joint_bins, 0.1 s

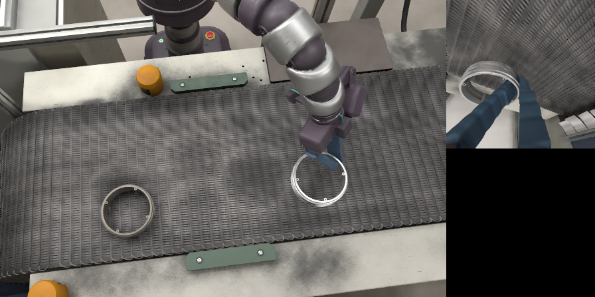R joints 8 28 -19 -1 9 26 -16, 759 345 87, 25 28 -93, -74 68 0, 10. Torso joints 230. Camera 1024 54 983, -34 3 -94, 12 99 -1

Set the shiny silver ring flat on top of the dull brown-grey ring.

130 127 127 129 129 127 128 0 128
